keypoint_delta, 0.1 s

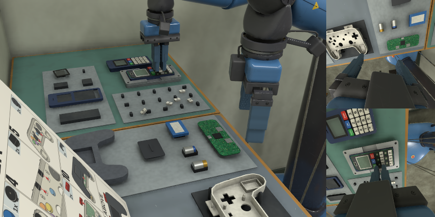R -5 404 903, 0 100 0, 95 0 31, 9. L 158 338 532, 0 100 0, 8 0 100, 94. Camera 448, 1 51 86, 100 -1 0

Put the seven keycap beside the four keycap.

R514504513504501503495501500 L500500500
